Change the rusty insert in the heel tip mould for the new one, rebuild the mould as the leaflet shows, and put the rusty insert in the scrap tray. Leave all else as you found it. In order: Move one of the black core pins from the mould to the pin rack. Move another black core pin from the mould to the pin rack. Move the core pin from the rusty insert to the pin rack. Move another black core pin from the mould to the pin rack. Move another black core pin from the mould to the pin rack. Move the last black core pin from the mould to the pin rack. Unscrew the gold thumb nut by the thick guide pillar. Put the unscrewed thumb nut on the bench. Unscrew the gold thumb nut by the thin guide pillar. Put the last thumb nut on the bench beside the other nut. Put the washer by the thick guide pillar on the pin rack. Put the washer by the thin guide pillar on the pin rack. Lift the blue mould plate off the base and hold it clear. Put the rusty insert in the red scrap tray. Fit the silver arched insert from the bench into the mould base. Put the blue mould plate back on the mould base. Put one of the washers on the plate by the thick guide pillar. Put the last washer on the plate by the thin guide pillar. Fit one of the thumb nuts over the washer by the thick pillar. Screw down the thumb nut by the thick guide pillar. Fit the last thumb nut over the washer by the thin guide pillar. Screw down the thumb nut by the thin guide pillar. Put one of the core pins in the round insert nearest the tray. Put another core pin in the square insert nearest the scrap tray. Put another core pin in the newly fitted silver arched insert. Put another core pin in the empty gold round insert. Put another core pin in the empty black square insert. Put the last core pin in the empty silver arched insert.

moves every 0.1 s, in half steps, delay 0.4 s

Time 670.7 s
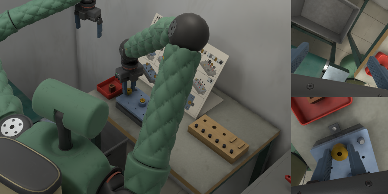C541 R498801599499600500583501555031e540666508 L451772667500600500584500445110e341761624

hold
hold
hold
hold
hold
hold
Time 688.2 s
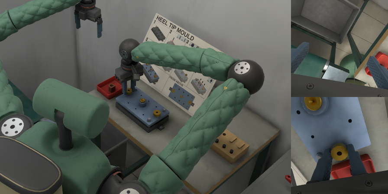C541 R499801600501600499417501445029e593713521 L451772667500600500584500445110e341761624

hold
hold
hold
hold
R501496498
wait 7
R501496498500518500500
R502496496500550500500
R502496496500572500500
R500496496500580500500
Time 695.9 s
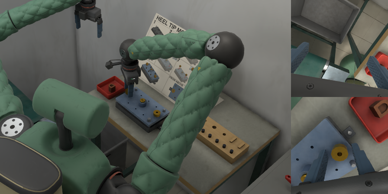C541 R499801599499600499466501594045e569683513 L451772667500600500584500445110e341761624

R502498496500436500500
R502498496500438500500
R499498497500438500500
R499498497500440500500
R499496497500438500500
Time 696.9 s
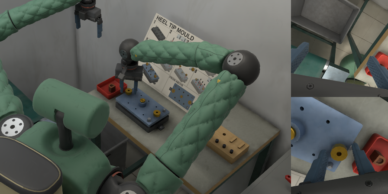C541 R499801599501600498400501501045e588704519 L451772667500600500584500445110e341761624

R502498496499446502500
R499498497500470500500
hold
R499496497
hold
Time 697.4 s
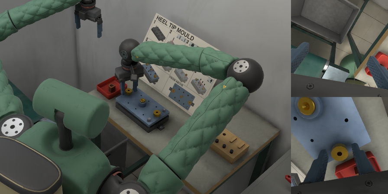C541 R499801599501600498415500447045e593713521 L451772667500600500584500445110e341761624

hold
hold
hold
R499498497500500500496
hold
hold
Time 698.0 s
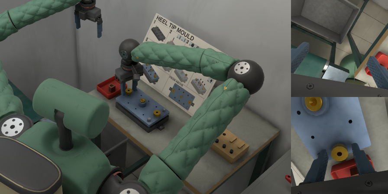C541 R499802599502600498417501444045e593713522 L451772667500600500584500445110e341761624

R502496496502500501496
hold
R501496498500500500496
hold
R499498497500500500496
hold
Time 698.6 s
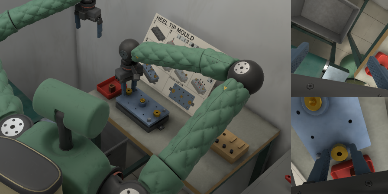C541 R499802599501600499417500444037e593713521 L451772667500600500584500445110e341761624

R502498496500500500496
hold
R502498496500500500496
R501498498
R501498498500500500505
hold
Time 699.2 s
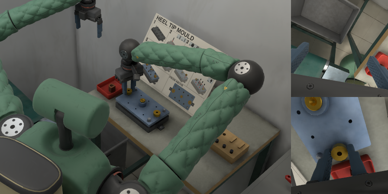C541 R499801599501600498417500444029e593714522 L451772667500600500584500445110e341761624

hold
hold
R499496497
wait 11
R499496497500512500500
R501498498500544500500
R501498498502570501500
R501498498502578501500
R502498496500582500500
R502498496500582500500
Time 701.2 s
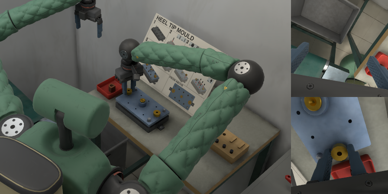C541 R499801599502600498415500447029e593713522 L451772667500600500584500445110e341761624

R501498498500582500500
R501498498500580500500
R499496497500582500500
R499496497500580500500
R500496496500580500500
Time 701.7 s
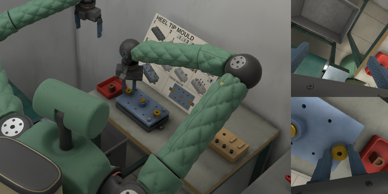C541 R499801599500600498402500521029e587703519 L451772667500600500584500445110e341761624

R502496496500580500500
R502496496501580498500
R499496497501580498500
R499496497500580500500
R499496497500580500500
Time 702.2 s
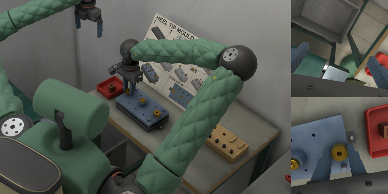C541 R499802599498600499437500578029e582695517 L451772667500600500584500445110e341761624

R501496498500580500500
R501496498500580500500
R501496498498574499500
R501496498498554499500
R499496497500538500500
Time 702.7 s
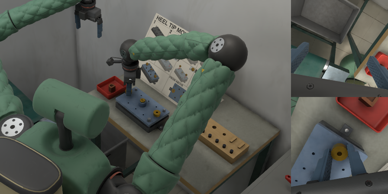C541 R499802599498600500507500600029e571684514 L451772667500600500584500445110e341761624

R499496497502530501500
R500496496500528500500
R500496496500528500500
R500496496500530500500
R502496496500530500500
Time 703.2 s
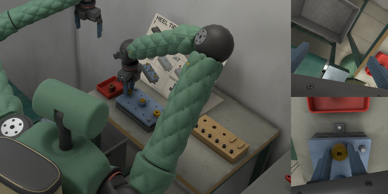C541 R498802599498600501562501578029e558675511 L451772667500600500584500445110e341761624

R502496496501526498500
R502496496501514498500
hold
hold
R502496496500500500500
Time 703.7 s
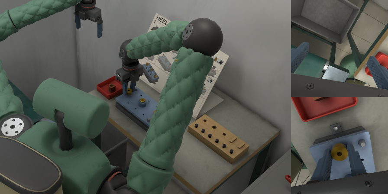C541 R498802599498600501579501561029e547669509 L451772667500600500584500445110e341761624

R502498496500500500516
hold
hold
hold
R499496497
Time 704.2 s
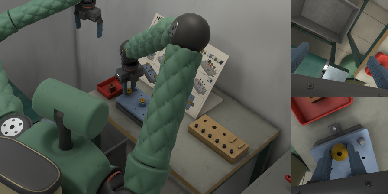C541 R498802599499600502583500555029e540666508 L451772667500600500584500445110e341761624

hold
hold
hold
hold
hold
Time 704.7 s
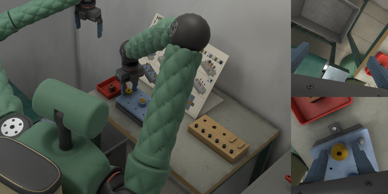C541 R498802599499600501583500556045e540666508 L451772667500600500584500445110e341761624

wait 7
R501498498500494500500
R501498498500472500500
R501498498500450500500
R502498496502440501500
R502496496502436501500
R500496496500436500500
R499498497500438500500
R498498499500438500500
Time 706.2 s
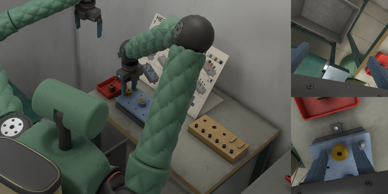C541 R498802599498600501567500574045e548669509 L451772667500600500584500445110e341761624

R501498498500438500500
R499498497500438500500
R500498496500438500500
R499496497500438500500
R499498497500438500500
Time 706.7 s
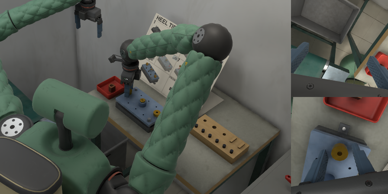C541 R498802599498600500514500599045e562677512 L451772667500600500584500445110e341761624

R499498497500438500500
R500498496502438501500
R502496496502436501500
R502496496500438500500
R501498498500438500500
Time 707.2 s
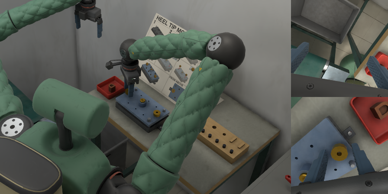C541 R499802599498600499458501591045e573686515 L451772667500600500584500445110e341761624

R499498497500438500500
R499498497500438500500
R501498498500438500500
R502498496500438500500
R502498496500438500500
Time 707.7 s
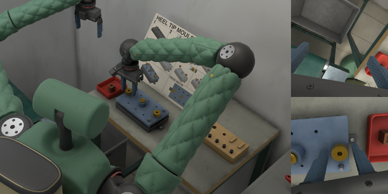C541 R499802599499600498415500552045e582696517 L451772667500600500584500445110e341761624

R500498496500438500500
R499496497500438500500
R499498497500440500500
R501498498500438500500
R501498498500444500500
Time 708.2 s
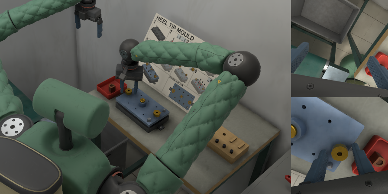C541 R499802599501600498400500496045e589706520 L451772667500600500584500445110e341761624

R501496498500466500500
R500498496499488502500
hold
hold
hold
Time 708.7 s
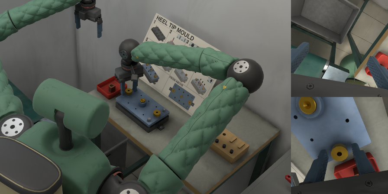C541 R499802599502600498416500446045e593714522 L451772667500600500584500445110e341761624

hold
hold
R499496497502500501496
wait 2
R501498498501500498496
hold
R501498498500500500496
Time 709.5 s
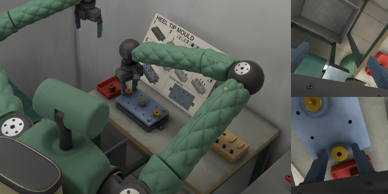C541 R499802599501600498417500444045e593714522 L451772667500600500584500445110e341761624

hold
R501496498500500500496
hold
R499496497500500500496
hold
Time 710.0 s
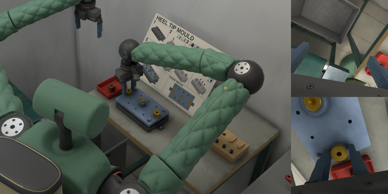C541 R499802599501600498417500444033e593714522 L451772667500600500584500445110e341761624

R499496497500500500496
hold
R500496496500500500505
hold
hold
hold
R501496498
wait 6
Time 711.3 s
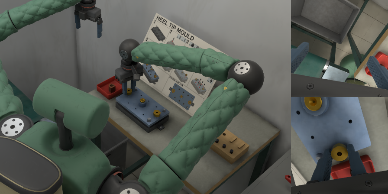C541 R499802599502600498417500444029e593714522 L451772667500600500584500445110e341761624

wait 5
R500496496500506500500
R500496496500528500500
R500496496500550500500
R500496496500562500500
R501496498500564500500
R501496498500564500500
R501496498500562500500
R502496496500564500500
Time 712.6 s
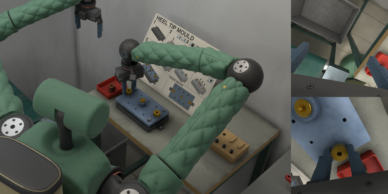C541 R499802599501600498404500472029e591710521 L451772667500600500584500445110e341761624

R502496496500562500500
R500496496500562500500
R499496497500562500500
R499496497500562500500
R499496497501558498500
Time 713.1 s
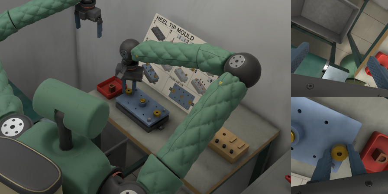C541 R499802599499600497405500530029e587704519 L451772667500600500584500445110e341761624

R500496496501534498500
R500496496500512500500
hold
hold
R499496497500498500516e523544521
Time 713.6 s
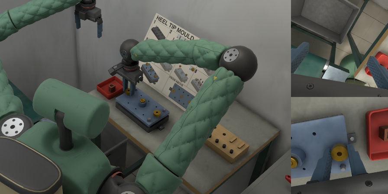C541 R499802599499600498430500572029e582696517 L451772667500600500584500445110e341761624

Re539566525
hold
hold
hold
hold
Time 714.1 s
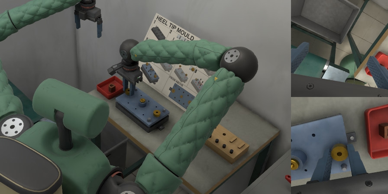C541 R499802599499600498431500572044e586702518 L451772667500600500584500445110e341761624

hold
R504498497
hold
hold
hold
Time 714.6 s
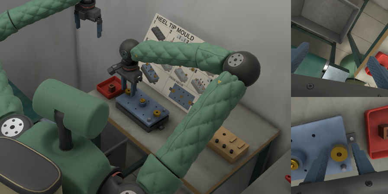C541 R499802599499600498431500572045e587703519 L451772667500600500584500445110e341761624

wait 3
R499496497500500500496
hold
R499498497500500500496
hold
R502498496500500500496
hold
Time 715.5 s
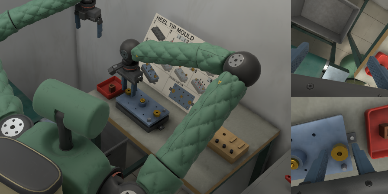C541 R499802599499600498431500572041e587703519 L451772667500600500584500445110e341761624

R501496498502500501496
hold
R501496498500500500496
hold
R501496498500500500496
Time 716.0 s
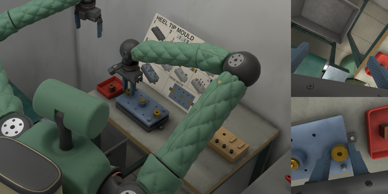C541 R499802599499600498431501572033e587703519 L451772667500600500584500445110e341761624

hold
R502496496500500500505
hold
hold
hold
hold
hold
R499496497
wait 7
R499496497500504500500
R502496496500514500500
R502496496500524500500
R502496496500530500500
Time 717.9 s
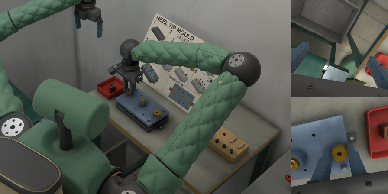C541 R499802599498600498431500572029e587704519 L451772667500600500584500445110e341761624

R499496497500532500500
R499496497501534498500
R499496497501532498500
R502496496500532500500
R502496496500532500500
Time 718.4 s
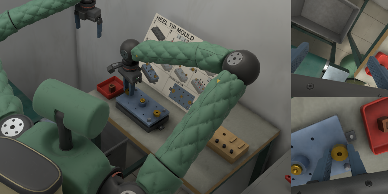C541 R499802599498600498447500585029e586701518 L451772667500600500584500445110e341761624

R502496496498530499500
R501496498498530499500
R501496498500530500500
R501496498500532500500
R499496497500532500500
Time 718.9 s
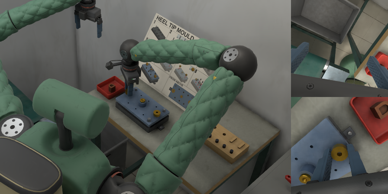C541 R499802599498600499472500596029e583697517 L451772667500600500584500445110e341761624

R499496497500532500500
R499496497498532499500
R500496496498530499500
R500496496500530500500
R500496496500528500500
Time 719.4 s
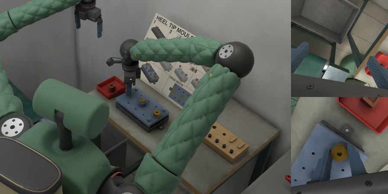C541 R498802599498600499503501600029e578692516 L451772667500600500584500445110e341761624

R500496496500518500500
hold
hold
R500496496500506500500
R499496497500528500500
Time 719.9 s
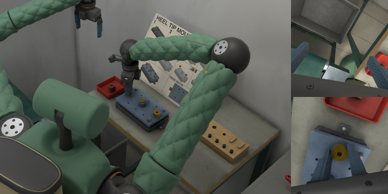C541 R498802599498600500527501596029e575688515 L451772667500600500584500445110e341761624

R501496498498550499500
R501496498498556499500
R499496497500542500500
R499496497500526500500
R501496498500520500500
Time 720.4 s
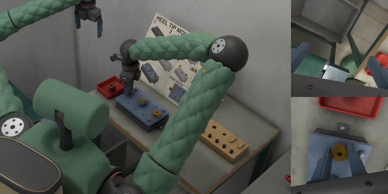C541 R498802599498600500546501589029e571685514 L451772667500600500584500445110e341761624

R501496498500520500500
R501496498500518500500
R500496496501518498500
R500496496501518498500
R500496496500518500500
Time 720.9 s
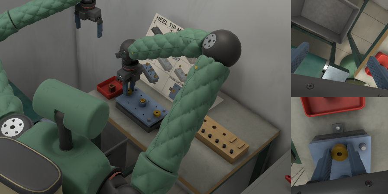C541 R498802599498600500568502573029e566681513 L451772667500600500584500445110e341761624

R499496497500518500500
R499496497498518499500
hold
hold
hold
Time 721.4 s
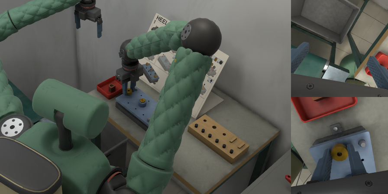C541 R498802599498600500579501561029e549670510 L451772667500600500584500445110e341761624

hold
R499498497500500500516
hold
hold
hold
R502496496
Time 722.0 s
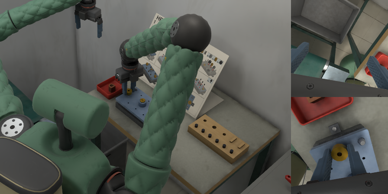C541 R498802599499600500583501555029e541667509 L451772667500600500584500445110e341761624

hold
hold
hold
hold
R501498498
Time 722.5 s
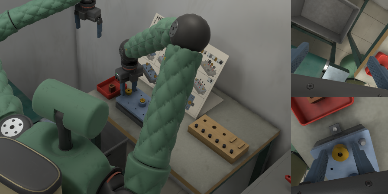C541 R498802599499600499583501556045e541667509 L451772667500600500584500445110e341761624

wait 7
R500498496500492500500
R502498496500470500500
R501498498502448501500
R501496498502438501500
R502496496502436501500
R500498496500436500500
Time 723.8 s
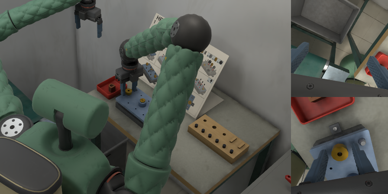C541 R498802599499600499577501563045e543668509 L451772667500600500584500445110e341761624

R501498498500438500500
R501498498500438500500
R501496498502438501500
R499496497502438501500
R499498497502438501500
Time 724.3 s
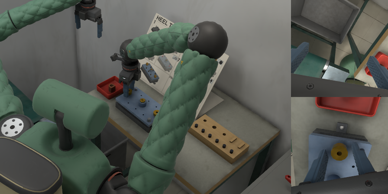C541 R498802599499600499536501593045e554673511 L451772667500600500584500445110e341761624

R499498497500438500500
R501498498500438500500
R502498496499438502500
R502498496499436502500
R501496498502438501500
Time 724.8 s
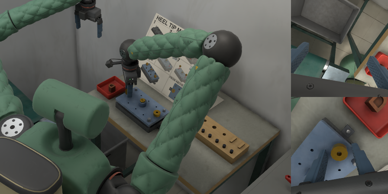C541 R499802599499600499479501598045e567681513 L451772667500600500584500445110e341761624

R499496497502438501500
R500498496502438501500
R500498496500436500500
R499498497500438500500
R499498497502438501500
